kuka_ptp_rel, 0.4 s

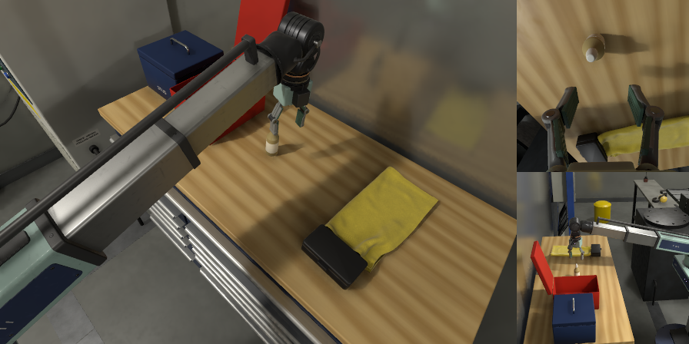R joints 0 103 182 190 0 -104 -70, 858 -5 135, -1 0 -100, 94 -35 -1, 64. Torso joints 678. Base. Camera 393 -322 624, 48 42 -77, 69 -73 3

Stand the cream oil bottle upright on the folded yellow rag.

PTP_REL {A1 -1.71, A2 0.20, A3 1.7, A4 1.6, A5 0.07, A6 0.53, A7 1.84}
GRIP(66.9)
